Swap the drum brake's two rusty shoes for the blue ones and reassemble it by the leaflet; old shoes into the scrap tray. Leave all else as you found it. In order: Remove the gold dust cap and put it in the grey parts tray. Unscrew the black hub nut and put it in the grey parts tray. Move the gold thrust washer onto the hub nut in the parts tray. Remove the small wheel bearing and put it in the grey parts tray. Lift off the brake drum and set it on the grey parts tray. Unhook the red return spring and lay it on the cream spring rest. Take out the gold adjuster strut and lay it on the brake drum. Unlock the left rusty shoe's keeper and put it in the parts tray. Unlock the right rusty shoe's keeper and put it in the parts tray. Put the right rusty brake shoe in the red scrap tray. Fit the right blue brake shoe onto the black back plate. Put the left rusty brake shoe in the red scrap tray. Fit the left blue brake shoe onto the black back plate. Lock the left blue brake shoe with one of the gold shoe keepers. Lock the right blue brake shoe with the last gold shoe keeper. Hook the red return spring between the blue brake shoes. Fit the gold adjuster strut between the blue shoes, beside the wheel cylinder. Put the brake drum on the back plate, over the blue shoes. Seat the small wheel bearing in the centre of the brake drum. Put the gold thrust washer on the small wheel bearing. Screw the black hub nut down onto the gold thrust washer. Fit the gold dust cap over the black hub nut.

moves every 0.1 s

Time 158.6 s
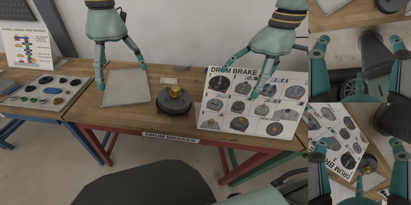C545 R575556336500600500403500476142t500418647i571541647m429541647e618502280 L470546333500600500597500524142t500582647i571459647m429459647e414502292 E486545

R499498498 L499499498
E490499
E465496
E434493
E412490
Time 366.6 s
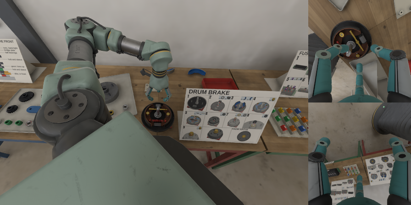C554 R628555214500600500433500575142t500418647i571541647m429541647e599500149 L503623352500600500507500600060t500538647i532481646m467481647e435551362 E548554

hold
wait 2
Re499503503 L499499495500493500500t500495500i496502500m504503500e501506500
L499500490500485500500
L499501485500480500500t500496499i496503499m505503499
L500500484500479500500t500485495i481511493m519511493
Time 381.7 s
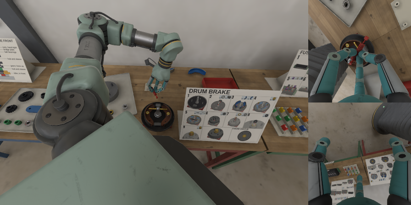C554 R628553214500600500433500575142t500418647i571541647m429541647e599499149 L499620360474596489512514598003t500506646i514491646m494497647e446549365 E548554

L497502517500521502500
L497503517500520501500
L497504516500520501500
L497505515500520501500
L497505515500520502500
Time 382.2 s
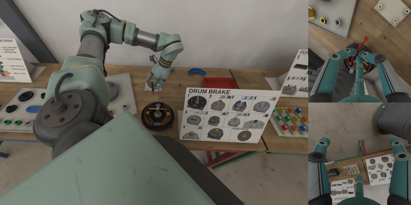C554 R628553213500600500433500575142t500418647i571541647m429541647e599499149 L498622368470595498542515590003t500506646i514491646m494497647e448547365 E548554

L498506515500520502500
L498507515501520501500
L499508514501520501500
L498509513501520501500
L498509513500521501500
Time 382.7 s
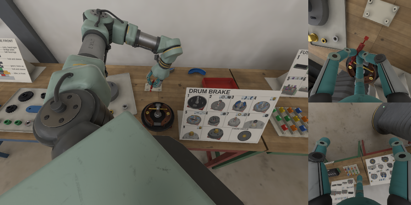C554 R628553213500600500433500575142t500418647i571541647m429541647e599499149 L498626375468594509569517571003t500506646i514491646m494497647e450547366 E548554

L498510513500521501500
L498509513501520501500
L498509513501520501500
L497508512501519502500
L498506508501513501500
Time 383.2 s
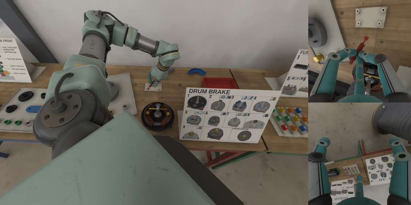C554 R628553213500600500433500575142t500418647i571541647m429541647e599499149 L497631382471594519587518546003t500506646i514491646m494497647e449548366 E548554

hold
hold
hold
L498502504500507500500
L498506509501514501500
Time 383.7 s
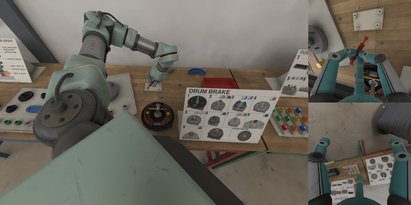C554 R628553213500600500433500575142t500418647i571541647m429541647e599499149 L497632384472594522591518538003t500506646i514491646m494497647e449548366 E548554

L498509513501519501500
L499509513501520501500
L499509513501520501500
L498509512501521501500
L498509513501521501500
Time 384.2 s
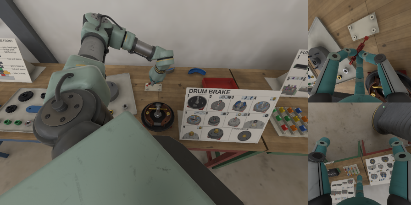C554 R628553213500600500433500575142t500418647i571541647m429541647e599499149 L497637390478593531598520508003t500506646i514491646m494497647e447550365 E548554

L497509513502520501500e496500500
L497509513502520501500
L497510512502520500500
L497510511501520500500
L496512510501520500500
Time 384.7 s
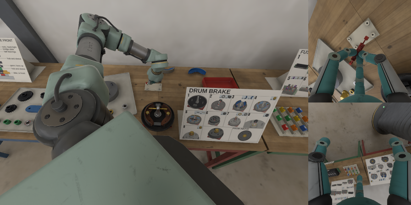C554 R628553214500600500433500575142t500418647i571541647m429541647e598499149 L496641396488592538595521479003t500506646i514491646m494497647e444550365 E548554

L497513509502520500500
L498514508502520500500
L498515507502520500500
L498516505501520500500
L498517504501516500500
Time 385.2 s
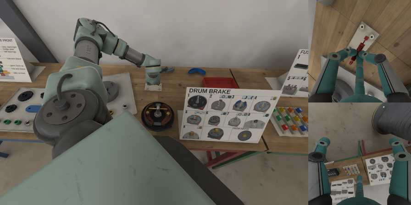C554 R628553214500600500433500575142t500418647i571541647m429541647e599499149 L496648400500591542585522451003t500506646i514491646m494497647e440553363 E548554

L499517502501511500500
L499513501
L500509499
L500504499
hold
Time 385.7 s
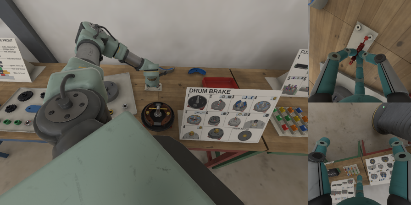C554 R628553214500600500433500575142t500418647i571541647m429541647e599499149 L496654400503591542581523446003t500506646i514492646m494497647e440556363 E548554

L499499499
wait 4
L500501499
L500503499500499500500
L500505498
L499505498500499500500
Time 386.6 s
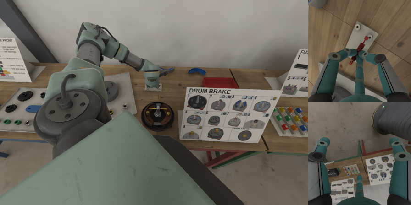C554 R628553214500600500433500575142t500418647i571541647m429541647e599499149 L496655400503591542581523447003t500506646i514492646m494497647e441556363 E548554

L499505498500499500500
L499505498500499500500
L500505498500499500500
L500503499500499500500
hold
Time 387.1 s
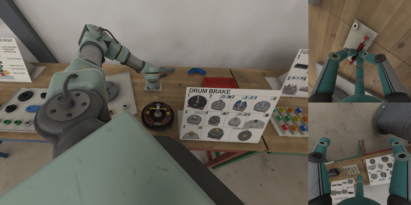C554 R628553214500600500433500575142t500418647i571541647m429541647e599499149 L496658400502591542582523448003t500506646i514492646m494497647e443558364 E548554

hold
hold
L499499498
L499500498
hold
hold
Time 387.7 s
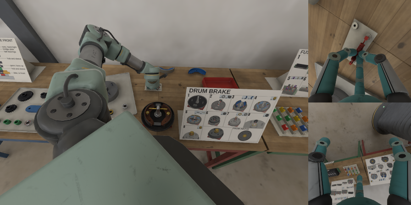C554 R628553214500600500433500575142t500418647i571541647m429541647e599499149 L496658400502591542582523448003t500506646i514492646m494497647e443558364 E548554

L500499499
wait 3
L499500499
hold
L499501499
L500501499
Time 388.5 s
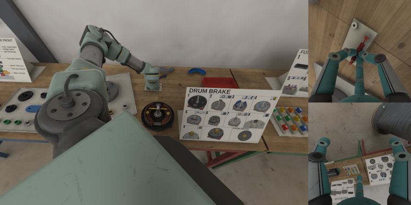C554 R628553214500600500433500575142t500418647i571541647m429541647e599499149 L496659400502591542582523448003t500506646i514492646m494497647e443559364 E548554

hold
L500500499
L499500499
L499501499
L499501500
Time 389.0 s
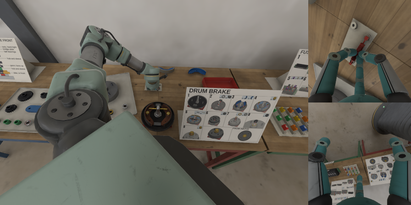C554 R628553214500600500433500575142t500418647i571541647m429541647e599499149 L496660400502591542582523448003t500506646i514492646m494497647e443559364 E548554

L500501500
hold
L500501499
hold
L499499499t500483490i479513487m521512484
Lt500483489i478514485m522513482
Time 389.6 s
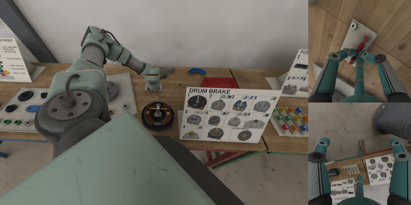C554 R628553214500600500433500575142t500418647i571541647m429541647e599499149 L496660400502591542582523448003t500506646i514491646m495497647e444560364 E548554

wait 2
Li478513486
hold
Lm522512483
Lt500489493i483510490m516509488
Lt500503498i494504497m501500496
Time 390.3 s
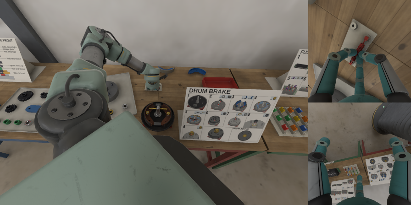C554 R628553214500600500433500575142t500418647i571541647m429541647e599499149 L496660400502591542582523448003t500506646i514492646m494497646e444559364 E548554

Lt500513500i503499500m489493500
Lt500514501i505498501m488492501
Lt500512502i505497501m489492502
Lt500505501m494496501
L500498499i501499500m498499500
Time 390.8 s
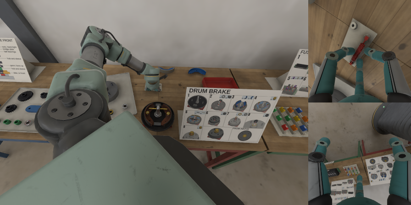C554 R628553214500600500433500575142t500418647i571541647m429541647e599499149 L496660400502591542582523448027t500521647i519489647m482490647e444559364 E548554

hold
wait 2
L499490498t500496500i497502500m503501500
L499480496t500495498i495503498m505503498
L500469492t500497500i497502500m502501500
L501463488499500500500t500493497i492505496m508505496
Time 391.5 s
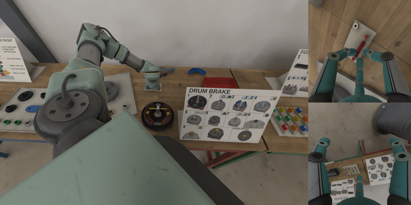C554 R628553213500600500433500575142t500418647i571541647m429541647e599499149 L496653398502591542582523448019t500517646i515491646m485491646e441557363 E548554

L503462482t500501501i501500501m499499501
L505464475498499500500i502499501m499499501
L506468469498500500500
L507472465497499500500
L508475462
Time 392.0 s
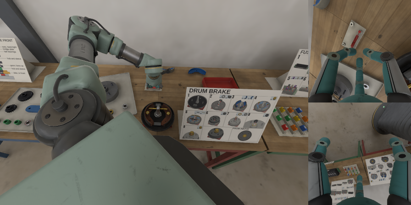C554 R628553214500600500433500575142t500418647i571541647m429541647e599499149 L499639386502592539583521448019t500518647i515491646m485491646e436551362 E548554

L509478461497499500500
L508481460e508492503
Re501498502 L507484459498500500500e510492503
L505487458498500500500e512493504
L504490457497500500500
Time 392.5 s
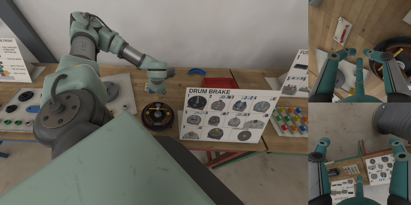C554 R628553214500600500433500575142t500418647i571541647m429541647e599499149 L502633370502593537583519447020t500518647i516491646m485491646e439548363 E548554

L504494457497500500500
L503499457
L501509459498499500500
L500516463
L500520472
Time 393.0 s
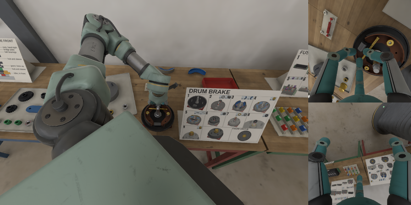C554 R628554214500600500433500575142t500418647i571541647m429541647e599499149 L503635352502594534583517448020t500518647i516491646m485491646e447550365 E548554

L500518482
L499511491
L499505496
hold
hold
hold
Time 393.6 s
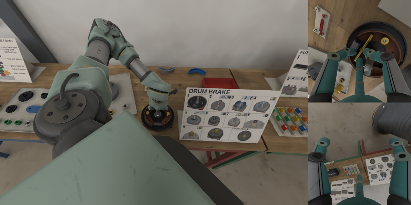C554 R628553214500600500433500575142t500418647i571541647m429541647e599499149 L503640348502594534583517448020t500518647i516491646m485491646e452554366 E548554

L499501499t500499500e505497501
L499503499t500494497i494503497m506503497e508496501
L499505499t500498500i498501500m501501500e511493502
L500505499t500494498i493504497m507504497e511493502
L499506498t500490495i487507493m513508493e513493502
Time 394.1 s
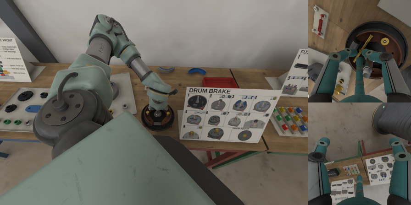C554 R628553214500600500433500575142t500418647i571541647m429541647e598498149 L503641347502594534583517447012t500514646i512493645m488493645e454551366 E548554

L499505498t500502501i502499502m498499502e513494501
Li506496504e510495501
hold
Li503498501
hold
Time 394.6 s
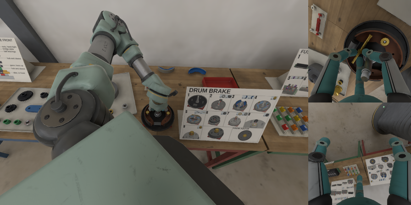C554 R628552214500600500433500575142t500418647i571541647m429541647e598498149 L503642347502594534583517448015t500516647i513492647m487492647e458549367 E548554

hold
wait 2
L499500499
hold
L499501499e504498501
L499501500e506496500
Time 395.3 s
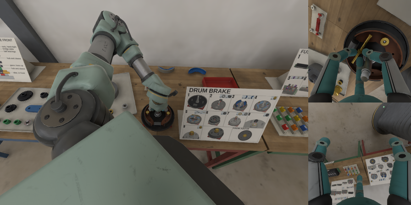C554 R628552214500600500433500575142t500418647i571541647m429541647e598498149 L503642347502594533583517447016t500516647i514492647m487492647e458549367 E548554

L499501499e508495501
L499501499e508495500
L499502499e509496500
L499502499e508497500
L499502499e508497500
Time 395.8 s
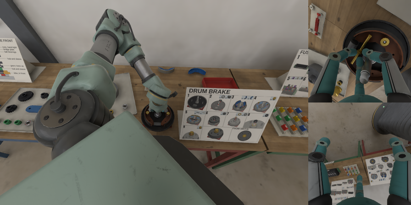C554 R628553214500600500433500575142t500418647i571541647m429541647e598498149 L503644347502594534583517448016t500516647i514492647m487492647e461548367 E548554

Le506498500
L499501500
L499501500e507496500
L499502500e509495500
L499502500e510494500
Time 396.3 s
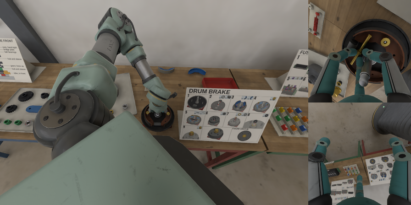C554 R628553214500600500433500575142t500418647i571541647m429541647e599499149 L503646347502594534583517448016t500516647i514492647m487492647e464547367 E548554

Le508495500
L499501499
L500500499
L499501499
L499501500
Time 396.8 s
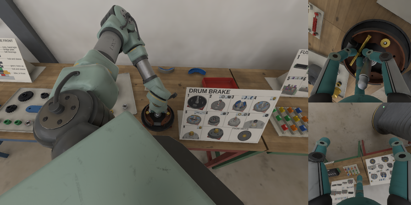C554 R628553214500600500433500575142t500418647i571541647m429541647e598499149 L503646347502594534583517448016t500516647i514492647m487492647e466546367 E548554

L499501500
L499501500m499500500
hold
L499500499
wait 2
Lm498500500
L499500500
Lt500501500
hold
L499501500m498501500
hold
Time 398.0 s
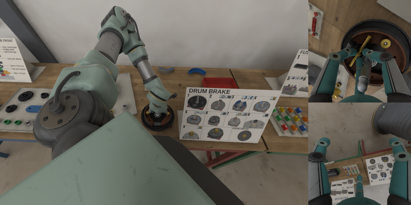C554 R628553214500600500433500575142t500418647i571541647m429541647e598499149 L503647347502594534583517448016t500516646i514492646m486492646e466546367 E548554

L498501500
Li501500500m498501501
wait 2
Lt500496501m502502501
Lt500495500m503502500
Lt500495500m504503500
Lt500494500m505503500
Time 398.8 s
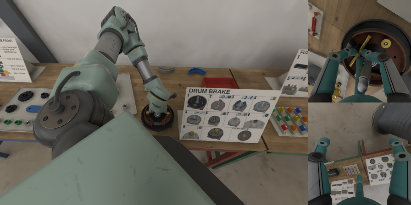C554 R628553214500600500433500575142t500418647i571541647m429541647e598499149 L503647347502594534583517448012t500513647i514492646m488492647e466546367 E548554

Lt500494500m504503500
Lt500494499m505504499
Lt500498499m506504499
Lt500494497i496502498m506505496
Lt500486492i486508492m515510489
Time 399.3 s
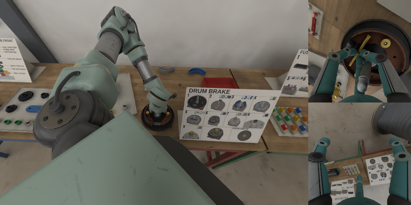C554 R628553214500600500433500575142t500418647i571541647m429541647e598499150 L503647347502594534583517448008t500509647i514492646m491494648e466546367 E548554

Lt500479487i477513485m524515481
Lt500477486i474515482m526516479
Lt500478487
Lt500479487m525515480
Lm523511483
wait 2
L499500501i475516482m524510483
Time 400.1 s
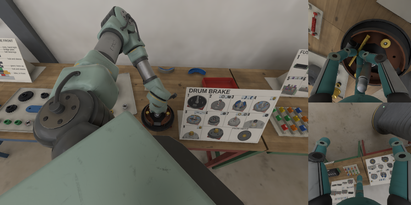C554 R628553214500600500433500575142t500418647i571541647m429541647e598499150 L503647347502594534583517447003t500506646i514492646m494497645e466546367 E548554

L499499501
L498498501
L498497501i474517481m524509483
Li476516483
L499499499t500484490i477513485m522513483
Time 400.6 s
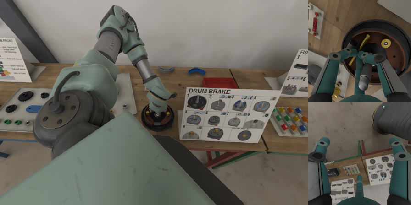C554 R628553214500600500433500575142t500418647i571541647m429541647e598499149 L503646347502594534583517448001t500503645i513493645m494496645e466546367 E548554

L499499499t500483489i477513484m523514482
Li476513483m523514481
hold
hold
hold
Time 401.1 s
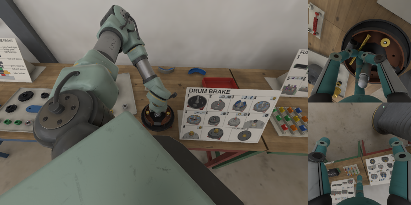C554 R628553214500600500433500575142t500418647i571541647m429541647e599499150 L503646347502594534583517448000t500503645i510495644m494496645e466546367 E548554

L499501501i479512485
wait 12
L499500501t500485491i481510487m521513484
L499499500t500496496i490506494m510506492
Lt500509500i500499500m496499499
Lt500513502i505497503m491496502
Li506496503m491496502
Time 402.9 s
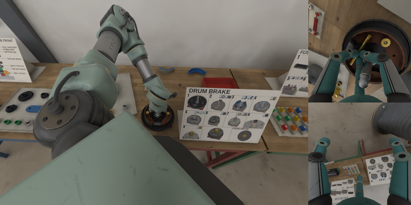C554 R628553214500600500433500575142t500418647i571541647m429541647e599498149 L503646347502594534583517448006t500511645i510494644m491495645e466545367 E548554

hold
hold
Li500499500
hold
L499499500
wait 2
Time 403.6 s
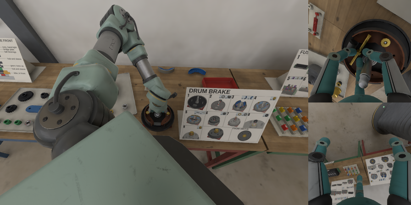C554 R628553214500600500433500575142t500418647i571541647m429541647e598499149 L503646347502594534583517447018t500517647i514491647m485491646e466545367 E548554

L500500500e498504500
L501501500e498506500
hold
hold
hold
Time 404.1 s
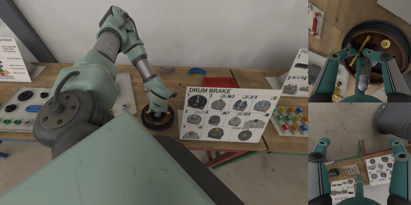C554 R628552214500600500433500575142t500418647i571541647m429541647e598498149 L504645347502594534583517448018t500517647i514491647m485491646e465546367 E548554

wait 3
L499500500e504498500
L499501500e506497500
L499501500e507496500
L499501500
L499501500i501500500
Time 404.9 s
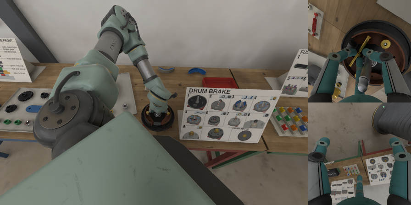C554 R628553214500600500433500575142t500418647i571541647m429541647e598498149 L504647347502594534583517447017t500517647i514492646m486491646e467546367 E548554

L499501500
L499502500i502500501
hold
L499499500
Lm499501501
hold
Li503499502
Lm499501500
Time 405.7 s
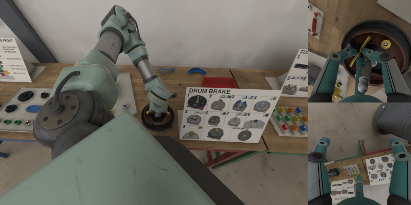C554 R628553214500600500433500575142t500418647i571541647m429541647e598498149 L504647347502594534583517448016t500517647i513492646m486491647e467546367 E548554

hold
Lt500494500i502499501m504504500
Li501500500m504503500
L499500500t500494500m505503500
Lt500494499m505504499
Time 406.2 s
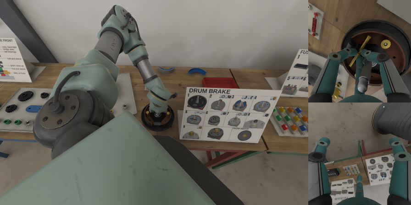C554 R628553214500600500433500575142t500418647i571541647m429541647e598498150 L504647347502594534583517448011t500512647i514492646m489493647e467546367 E548554

Lt500494499m506504499
Lt500494499m501501499
L499500501t500497498i496502498m505503497
Lt500495496i492504496m509506494
hold
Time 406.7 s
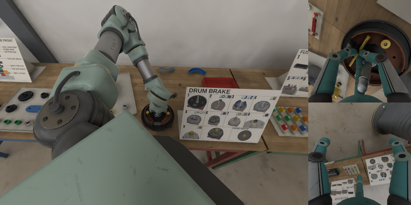C554 R628553214500600500433500575142t500418647i571541647m429541647e598498150 L504647347502594534583517448008t500509647i514492646m490493647e467546367 E548554

Li493504497
Lt500495498m508505496
L499500500
hold
hold
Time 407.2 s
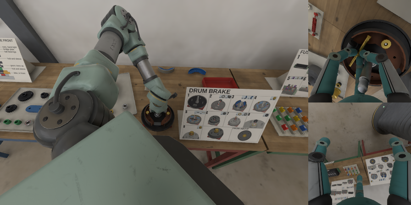C554 R628553214500600500433500575142t500418647i571541647m429541647e598498150 L504647347502594534583517448007t500509646i513493646m490494647e467546367 E548554

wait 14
L499499500
L499498500
hold
L499497499
L499497499e495504500
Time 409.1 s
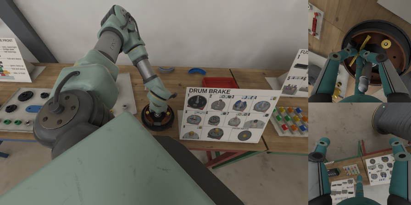C554 R628553214500600500433500575142t500418647i571541647m429541647e598498149 L504647347502594534583517447007t500509647i513493646m491494647e466545367 E548554

L499496500e493504500
Le492505500
L499496500m508503496
hold
hold
